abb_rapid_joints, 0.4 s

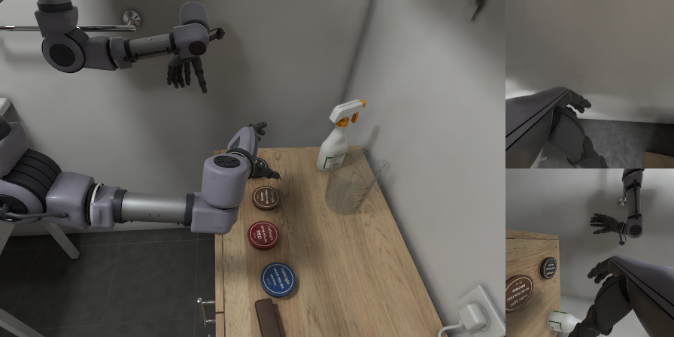R joints 2 8 80 -105 67 31, 482 -94 185, 71 36 -60, -37 92 12, 92, tips 15 -7 124, 25 100 125, 5 100 125, -16 100 122, -39 98 105. L joints -8 -9 107 -26 -112 118, 306 280 139, 13 -25 -96, 57 -77 28, 96, tips 15 12 123, 26 -105 124, 5 -106 125, -16 -106 122, -40 -102 103. Torso joints 656. Camera 389 -617 712, 9 68 -73, 100 -9 4
T_ROB_R: MoveAbsJ [1.7,8.0,80.0,-104.6,67.5,30.9], vmax, fine, tool0;
T_ROB_R: g_MoveTo 91.8;
T_ROB_R: Set_thumb [15.1,-6.7,124.4];
T_ROB_R: Set_index [25.4,99.8,125.3];
T_ROB_R: Set_middle [5.0,100.3,125.3];
T_ROB_R: Set_ring [-15.6,100.3,121.8];
T_ROB_R: Set_little [-38.9,98.4,105.1];
T_ROB_L: MoveAbsJ [-7.9,-9.0,107.4,-26.2,-111.7,117.7], vmax, fine, tool0;
T_ROB_L: g_MoveTo 96.0;
T_ROB_L: Set_thumb [15.0,12.0,123.1];
T_ROB_L: Set_index [25.9,-105.4,124.4];
T_ROB_L: Set_middle [5.0,-106.2,125.3];
T_ROB_L: Set_ring [-16.1,-106.3,121.7];
T_ROB_L: Set_little [-39.7,-102.0,103.2];
Set_torso [655.5];

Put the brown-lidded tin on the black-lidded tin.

T_ROB_R: MoveAbsJ [1.7,8.2,80.9,-104.9,67.6,31.7], vmax, fine, tool0;
T_ROB_R: g_MoveTo 91.6;
T_ROB_R: Set_thumb [15.2,-7.4,124.5];
T_ROB_R: Set_index [25.4,100.1,124.7];
T_ROB_R: Set_middle [5.0,100.0,125.3];
T_ROB_R: Set_ring [-16.0,100.1,121.8];
T_ROB_R: Set_little [-38.7,99.0,105.2];
T_ROB_L: MoveAbsJ [-7.8,-9.1,108.1,-26.5,-112.4,117.3], vmax, fine, tool0;
Set_torso [613.0];
